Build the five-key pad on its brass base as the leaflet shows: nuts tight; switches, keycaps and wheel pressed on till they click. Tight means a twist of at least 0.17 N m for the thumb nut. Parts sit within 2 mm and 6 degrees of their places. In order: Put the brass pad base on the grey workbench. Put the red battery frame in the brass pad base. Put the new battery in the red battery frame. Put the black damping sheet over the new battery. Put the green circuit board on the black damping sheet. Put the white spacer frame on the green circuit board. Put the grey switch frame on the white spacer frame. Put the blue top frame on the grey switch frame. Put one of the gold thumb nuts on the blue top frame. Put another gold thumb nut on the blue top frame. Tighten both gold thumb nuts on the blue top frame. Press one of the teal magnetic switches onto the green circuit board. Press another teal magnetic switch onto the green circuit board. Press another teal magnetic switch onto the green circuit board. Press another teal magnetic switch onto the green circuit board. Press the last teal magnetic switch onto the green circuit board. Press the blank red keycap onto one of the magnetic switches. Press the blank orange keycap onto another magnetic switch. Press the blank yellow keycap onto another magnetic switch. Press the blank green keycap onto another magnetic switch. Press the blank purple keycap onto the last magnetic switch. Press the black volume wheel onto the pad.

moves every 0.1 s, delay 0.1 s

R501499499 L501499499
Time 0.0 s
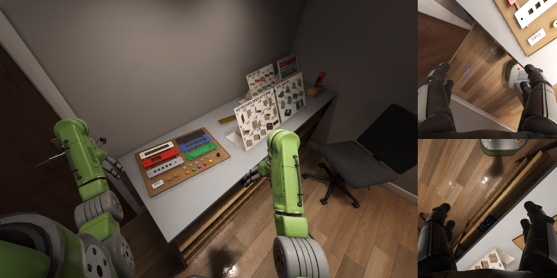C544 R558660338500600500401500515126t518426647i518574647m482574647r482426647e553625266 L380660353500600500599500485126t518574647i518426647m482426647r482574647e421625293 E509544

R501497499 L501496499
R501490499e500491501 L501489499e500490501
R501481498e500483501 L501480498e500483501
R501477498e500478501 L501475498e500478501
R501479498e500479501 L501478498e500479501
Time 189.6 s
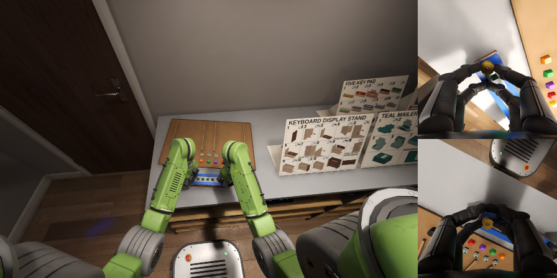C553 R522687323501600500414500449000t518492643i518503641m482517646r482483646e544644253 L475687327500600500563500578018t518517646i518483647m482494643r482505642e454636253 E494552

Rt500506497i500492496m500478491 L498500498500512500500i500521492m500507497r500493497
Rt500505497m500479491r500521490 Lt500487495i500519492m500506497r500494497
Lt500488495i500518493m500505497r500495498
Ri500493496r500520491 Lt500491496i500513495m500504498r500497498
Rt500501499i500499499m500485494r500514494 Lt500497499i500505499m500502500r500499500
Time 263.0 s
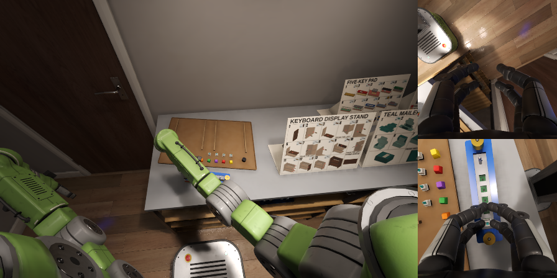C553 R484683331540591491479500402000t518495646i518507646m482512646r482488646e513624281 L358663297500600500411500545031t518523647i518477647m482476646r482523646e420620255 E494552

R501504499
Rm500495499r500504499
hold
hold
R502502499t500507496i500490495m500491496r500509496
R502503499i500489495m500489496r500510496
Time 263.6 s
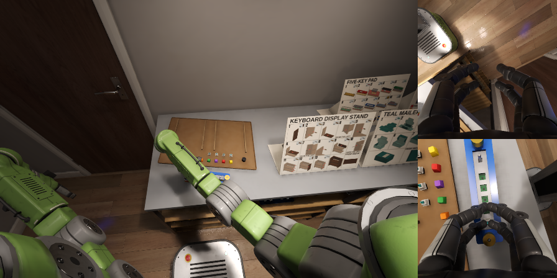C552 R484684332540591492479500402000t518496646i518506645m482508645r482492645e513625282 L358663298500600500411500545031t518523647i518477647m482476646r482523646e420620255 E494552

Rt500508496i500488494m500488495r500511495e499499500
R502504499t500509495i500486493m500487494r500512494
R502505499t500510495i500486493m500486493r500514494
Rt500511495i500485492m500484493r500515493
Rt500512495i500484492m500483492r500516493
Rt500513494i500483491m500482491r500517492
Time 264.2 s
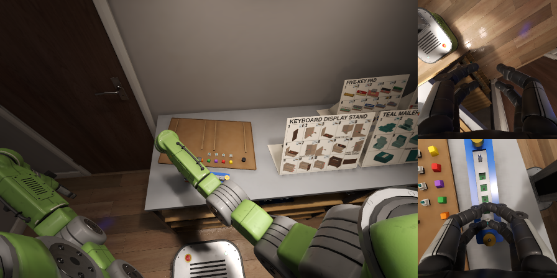C552 R483684332539592492479500402000t518496646i518504645m482508645r482493645e512625282 L358663298500600500411500545031t518523647i518477647m482476646r482523646e420620256 E494552

Rt500514493i500481490m500480491r500518491
Rt500514492i500480489m500479489r500519490
Rt500515491i500479488m500478488r500520489
Rt500516491i500478487m500477488r500522489
Rt500518490i500477486m500476487r500523488
R502502498t500519489i500475485m500475486r500524487
R502500498i500475485m500474485r500525486
R502497498t500520488i500474484m500473484r500526485
R502495498i500473483m500471483r500527484
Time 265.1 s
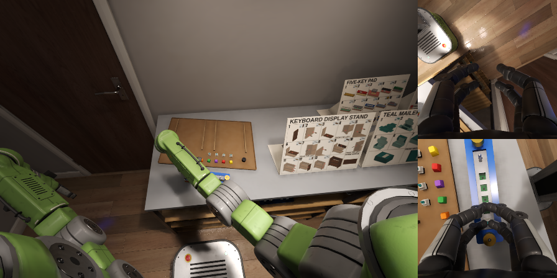C553 R484684332539592492479500402000t518496646i518504645m482508645r482493645e513625281 L358663298500600500411500545031t518523647i518477647m482476646r482523646e420620255 E494552

R502495498t500522486i500472481m500471481r500528482
hold
R501498499
R501498499
Rt500521487i500472482m500472482
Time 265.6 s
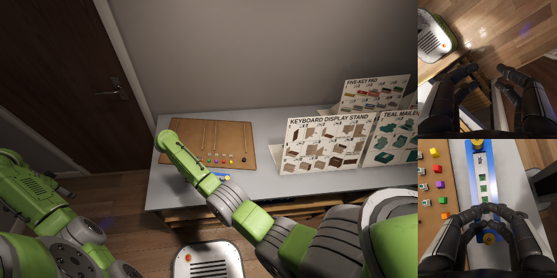C553 R484683331540591492479500402000t518495646i518505645m482507645r482493645e513624281 L359663297500600500411500545031t518523647i518477647m482476646r482523646e421620255 E494552

Rt500514491i500481488m500480488r500520488
Rt500499498i500498498m500497497r500503497
Rt500488500i500512501m500509501r500491501
Rt500488501i500513503m500512502r500488502
Ri500512502m500513502r500487502
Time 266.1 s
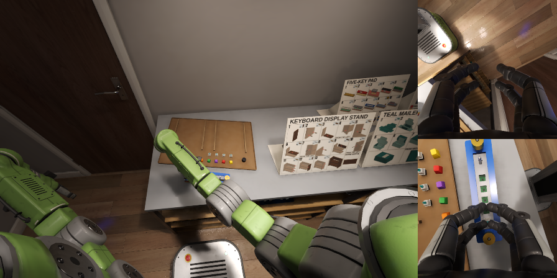C553 R484683331540591492479500402004t518489646i518509645m482510645r482490645e513624281 L358663297500600500411500545031t518523647i518477647m482476646r482523646e420620255 E494552

Rm500506501r500494501
hold
Ri500501500r500501500
R501497499
R501494499
R501490499
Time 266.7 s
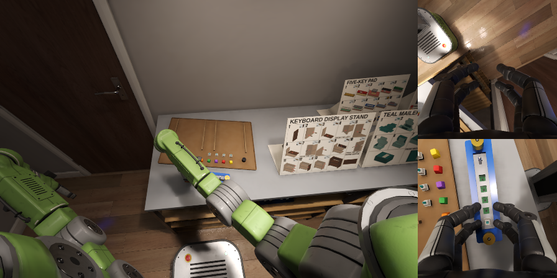C553 R484683331540591491479500402020t518482647i518518646m482519647r482482646e513624281 L358663297500600500411500545031t518523647i518477647m482476646r482523646e420620255 E494552

R501487499
R501491499
hold
hold
R506499509501498506500
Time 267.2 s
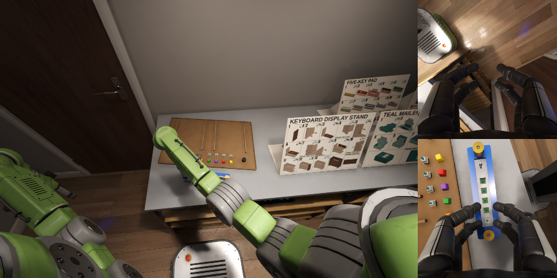C553 R484679331540591492479500402020t518482647i518518646m482519647r482482646e513621281 L358663297500600500411500545031t518523647i518477647m482476646r482523646e420620255 E494552

R510500521503495513500e516509501
R514502531503492519500
R517502538503490523500
R519502544503488527500
R520503546502487528500
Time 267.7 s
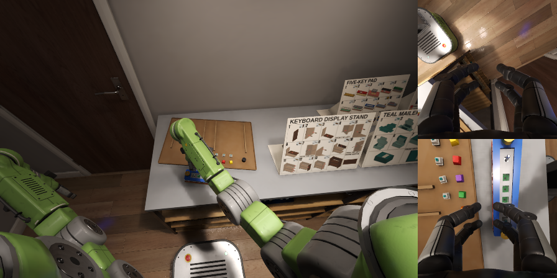C553 R488680345516599498490499401020t518482647i518518646m482519647r482482646e522627283 L358663297500600500411500545031t518523647i518477647m482476646r482523646e420620255 E494552

R518504543501489526500
R515505537501491523500
R511508525501494516500
R507510513501496509500
R503507504
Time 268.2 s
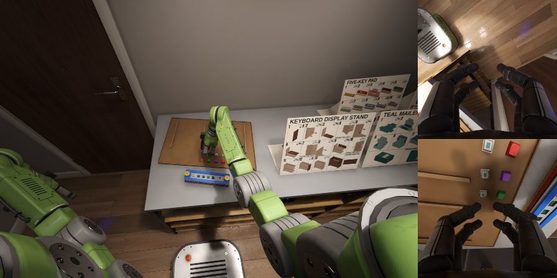C553 R495683365474597497509499400020t518482647i518518646m482519647r482482646e533629293 L358663297500600500411500545031t518523647i518477647m482476646r482523646e420620254 E494552

hold
R501499499
hold
hold
hold
R502507499
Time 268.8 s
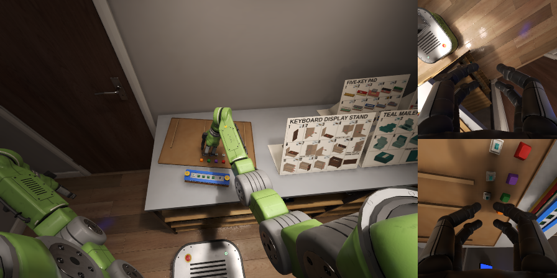C553 R495685366471596497511500401020t518482647i518518646m482519647r482482646e534629294 L358663297500600500411500545031t518523647i518477647m482476646r482523646e420620255 E494552

R502513499
R501514499500501501500
R501512499
R501509499500500500500
R501507499
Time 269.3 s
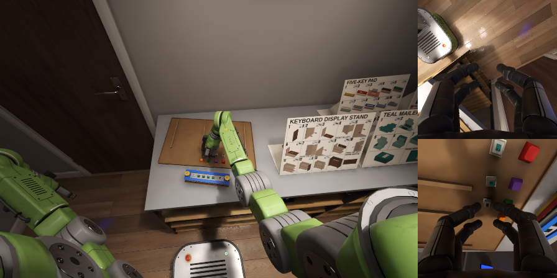C553 R495691366471596497510500400020t518482647i518518646m482519647r482482646e534631293 L358663297500600500411500545031t518523647i518477647m482476646r482523646e420620255 E494552

hold
hold
R502500498t500501500i500498500m500497500r500502500
Rt500507498i500491497m500490497r500510497
R501499499t500515494i500480492m500479491r500520492
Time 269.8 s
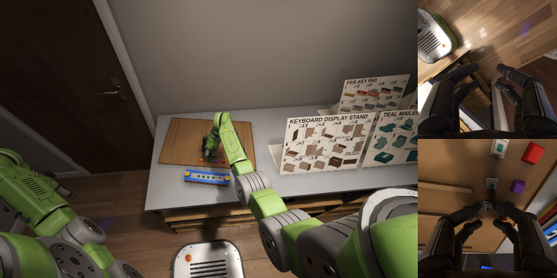C553 R496692367471596497510500401019t518482647i518518646m482518647r482482646e534631294 L358663297500600500411500545031t518523647i518477647m482476646r482523646e420620255 E494552

Rt500520491i500474487m500474487r500526487
Rt500496502i500505503m500506503r500494503
Rt500494503i500507504
Ri500509504
R501500499t500496501i500505502
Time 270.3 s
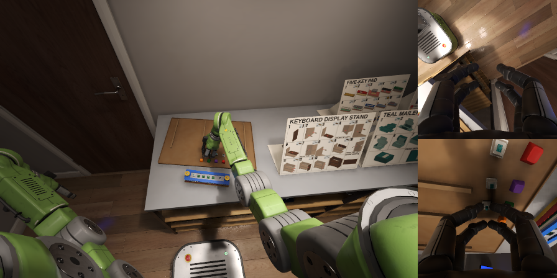C553 R495692367471596497510500401011t518486646i518513646m482510645r482489645e534631294 L358663297500600500411500545031t518523647i518477647m482476646r482523646e420620255 E494552

Rt500506500i500495500m500496500r500504500
hold
Ri500494499
Rt500502499i500493499m500495500r500505500
Ri500498499m500496500r500504500
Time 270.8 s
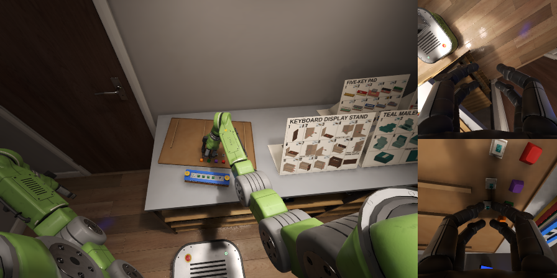C553 R496692367471596497510500401010t518488648i518514648m482511646r482489646e534631294 L358663297500600500411500545031t518523647i518477647m482476646r482523646e420620255 E494552

Rm500495500r500504500
Ri500496499m500499500r500501500
Rt500505498i500491497m500495498r500505498
Rt500506498i500490497m500495497r500506497
hold
R501498499
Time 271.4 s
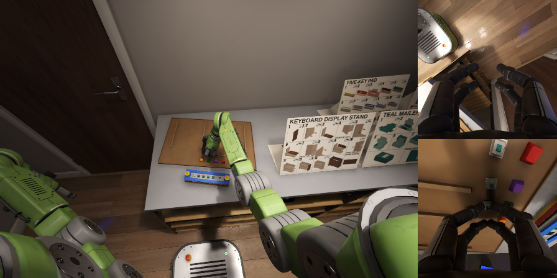C553 R495692367471596497510500401008t518489647i518513647m482506646r482494646e534631294 L358663297500600500411500545031t518523647i518477647m482476646r482523646e420620255 E494552

R501497499
R501495500
R501495499
hold
hold
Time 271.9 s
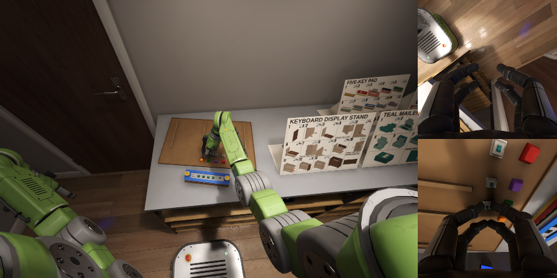C553 R496690366471596497510500401008t518489647i518512647m482506646r482494646e534631293 L358663297500600500411500545031t518523647i518477647m482476646r482523646e420620255 E494552

Rt500504499i500493498m500497499r500503499
R501499500
R501497500t500505498
R501494499
R501489498
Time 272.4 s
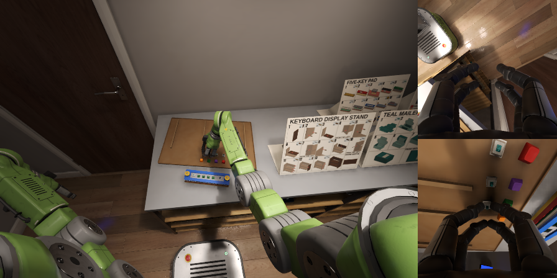C553 R496690366471596497510500401008t518489647i518512648m482507646r482494646e534631294 L358663297500600500411500545031t518523647i518477647m482476646r482523646e420620255 E494552

R500483497
R496479488500502500500
R490480472500504500500
R485483458500505500500
R481487448499506500500
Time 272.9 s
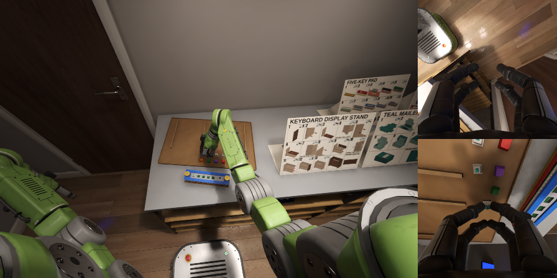C553 R492680358471596499506501400008t518489647i518512648m482507646r482494646e534632288 L358663297500600500411500545031t518523647i518477647m482476646r482523646e420620254 E494552

R481490446499507500500
R482491450499507500500i500492497m500496498
R485496460499505500500t500505498i500492496m500495498r500504498
R490504473499503501500i500491496
R495507485
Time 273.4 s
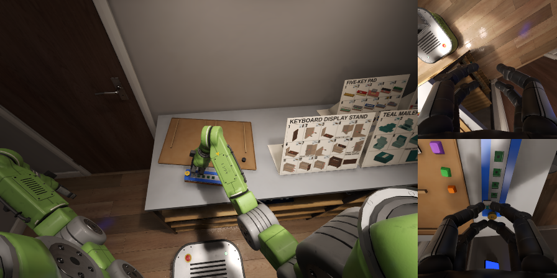C552 R483676335471596503494501400007t518489647i518512647m482506646r482494646e536638269 L358663298500600500411500545031t518523647i518477647m482476646r482523646e420620255 E494552

Rt500504499i500494498m500497499r500503499
R501501498499500500500
Rt500504498
Rt500505498
R501503499
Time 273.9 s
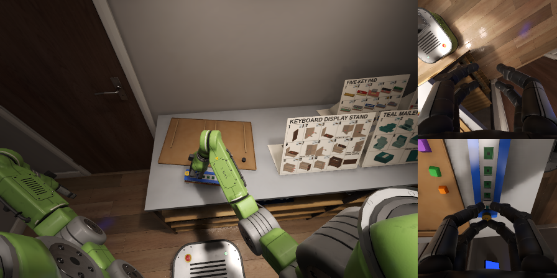C553 R482678332471596502494500400008t518489647i518512647m482507646r482493646e536640266 L358663297500600500411500545031t518523647i518477647m482476646r482523646e420620255 E494552

R501511498
R501514498
R501511499
R501508499
R501507499
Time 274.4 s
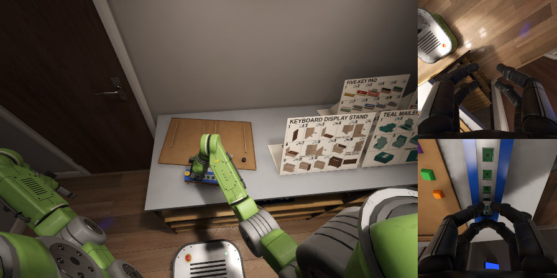C553 R482684332471596501494500400007t518489647i518512647m482507646r482493646e537641265 L358663297500600500411500545031t518523647i518477647m482476646r482523646e420620255 E494552

R501505499i500494498m500497499
R501503499r500503499
Rm500496499
Ri500497499
hold
Rt500505498i500492497m500492496r500509496
R501502499t500509496i500487494m500486493r500514493
R501503499i500486493m500485492r500515492
Rt500510496i500485493m500485492r500515492
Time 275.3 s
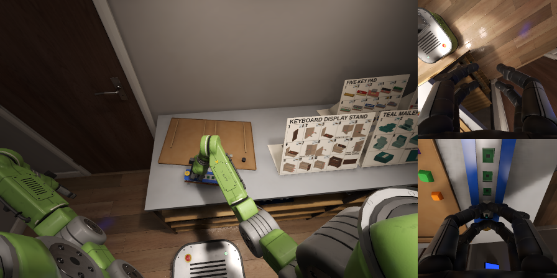C552 R482685332471596502494500400000t518494645i518506645m482504645r482496645e537642265 L358663298500600500411500545031t518523647i518477647m482476646r482523646e420620255 E494552

R501505499i500484492m500484491r500516491
Rt500510495i500483491m500483491r500517491
R501506499t500511495i500481491m500481490r500519490
Rt500512494i500480490m500480489r500520489
Rt500513494i500479489m500478488r500521488
Rt500514493i500478488m500477487r500523487
Rt500514492i500476487m500476486r500524486
Rt500515492i500475486m500475485r500525485
Rt500516491i500474485m500474484r500526484
R501505499t500517491i500473484m500473483r500527483
R501502499t500518490i500472483m500472482r500528482
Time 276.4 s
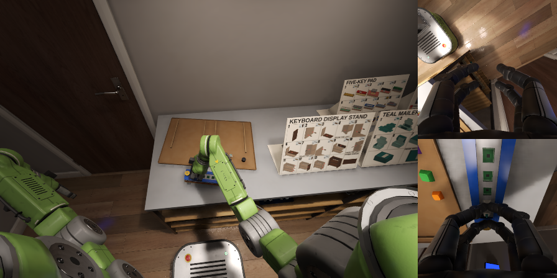C552 R482685332471596502494500400000t518494645i518507645m482505646r482495645e537642265 L358663298500600500411500545031t518523647i518477647m482476646r482523646e420620256 E494552

R501499499i500471482m500471481r500529481
R501497499t500519488i500470481m500470480
R501496499
Rt500514493i500478488m500477487r500522487
Rt500515492i500476486m500476486r500524486
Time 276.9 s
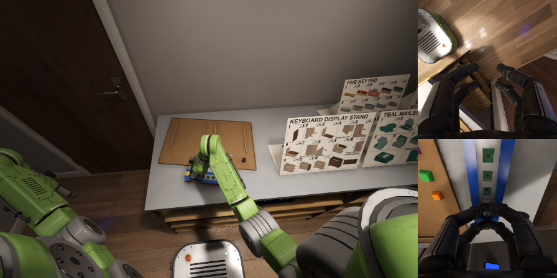C553 R482684331471596501494500400000t518495644i518507646m482505645r482495645e537641264 L358663297500600500411500545031t518523647i518477647m482476646r482523646e420620255 E494552

Rt500513493i500478487m500478487r500522487
Rt500506497i500487493m500487493r500513493
Rt500502499i500491495m500489494r500511494
Rt500495501i500500499m500498498r500502498
Rt500488503i500509501m500509500r500491500
Rt500485503i500513502m500512501r500488501
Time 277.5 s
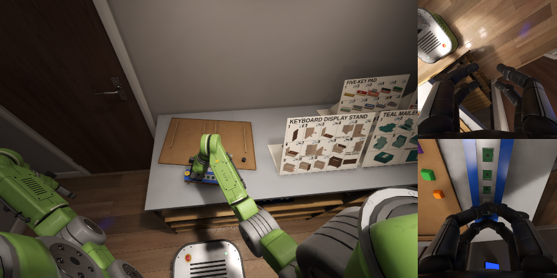C552 R482683332471596502494500400000t518497643i518505644m482506646r482494645e537641265 L358663298500600500411500545031t518523647i518477647m482476646r482523646e420620255 E494552

Rt500486503i500514502
Rt500494501i500508501
Ri500503501
hold
R501498499
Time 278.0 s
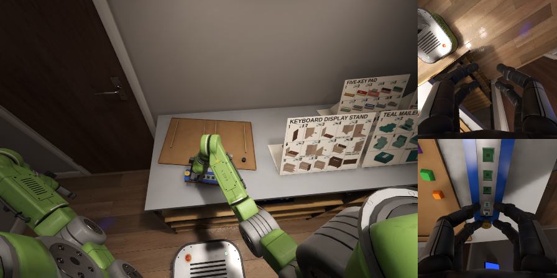C553 R482684332471596502494500400022t518481647i518519647m482517647r482483646e537641265 L358663297500600500411500545031t518523647i518477647m482476646r482523646e420620255 E494552

R501496499i500499500
R501492499
R501488499
R501488500
hold
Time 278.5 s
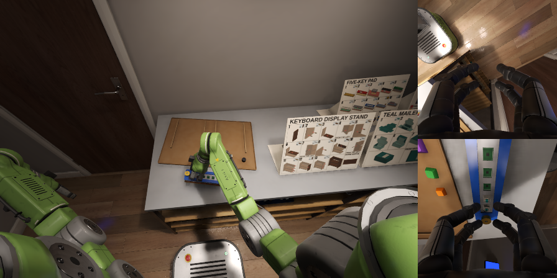C553 R482680332471596502494500400021t518481647i518518647m482518647r482482646e537640265 L358663297500600500411500545031t518523647i518477647m482476646r482523646e420620255 E494552

hold
hold
R507500509500498500500
R515501520500495500500
R522501530500493500500
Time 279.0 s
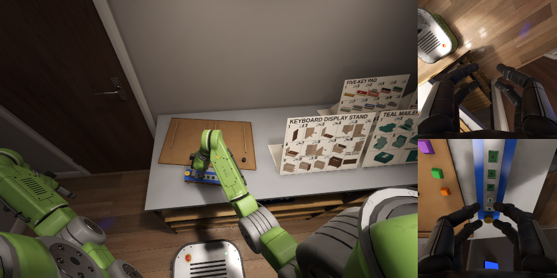C552 R484679335471596501496500400021t518481647i518518647m482518647r482482646e536640267 L358663298500600500411500545031t518523647i518477647m482476646r482523646e420620255 E494552

R527502537500491500500
R531502543501490500500
R532502544501490500500
R530502540501491500500
R526504534501492499500
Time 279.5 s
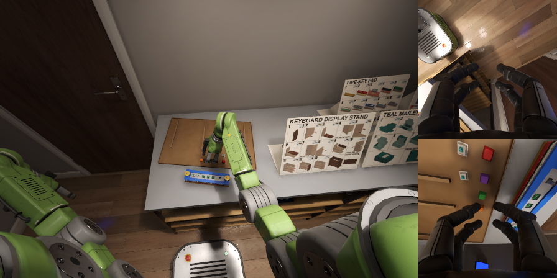C553 R499681356470595495514499401021t518481647i518518647m482518647r482482646e537634283 L358663297500600500411500545031t518523647i518477647m482476646r482523646e420620255 E494552

R518508523501494499500
R510510512501497500500
R504507504501499500500
hold
hold
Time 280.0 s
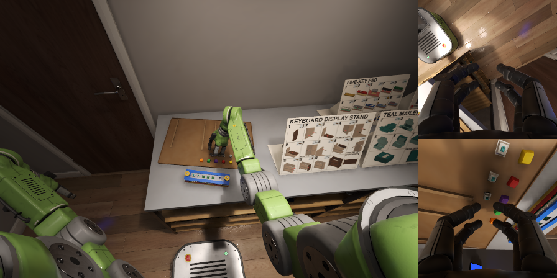C553 R505685365471596493521499402021t518481647i518518647m482518647r482482646e538629293 L358663297500600500411500545031t518523647i518477647m482476646r482523646e420620255 E494552

R501500499
R501501499
R501507499
R501513499500501500500
R501514499
